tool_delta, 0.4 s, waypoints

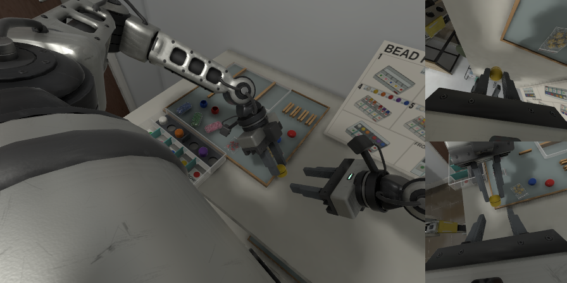R 206 422 211, -50 72 49, 71 1 71, 48. L 161 439 258, 50 71 -49, 62 10 78, 27. Base. Head 50 53. Camera 1341, 0 80 61, 100 0 0

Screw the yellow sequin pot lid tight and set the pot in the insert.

R504502552500501500500 L497498503500499497473 B500500500
